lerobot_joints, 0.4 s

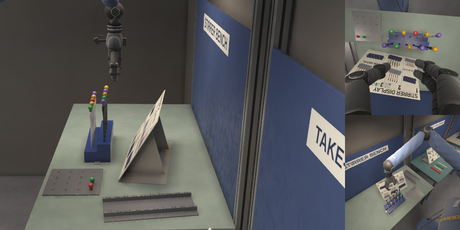R joints 113 19 -115 103 -69 17 99, 743 -6 370, 0 0 -100, 29 96 0, 60, tips 0 -42 177, 15 40 178, -15 40 178. Torso joints 913. Base. Camera 268 -1819 866, 36 87 -34, 93 -37 3
{"j1.pos": 112.8, "j2.pos": 18.5, "j3.pos": -114.8, "j4.pos": 102.7, "j5.pos": -68.7, "j6.pos": 17.2, "j7.pos": 99.4, "grip.pos": 39, "thumb_x.pos": 0.0, "thumb_y.pos": -41.9, "thumb_z.pos": 176.6, "index_x.pos": 15.2, "index_y.pos": 40.3, "index_z.pos": 177.8, "middle_x.pos": -15.2, "middle_y.pos": 40.2, "middle_z.pos": 177.9, "t1.pos": 912.8, "forward.pos": 0.0, "left.pos": 0.0, "turn_left.pos": 0.0}

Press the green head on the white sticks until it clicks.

{"done": true}
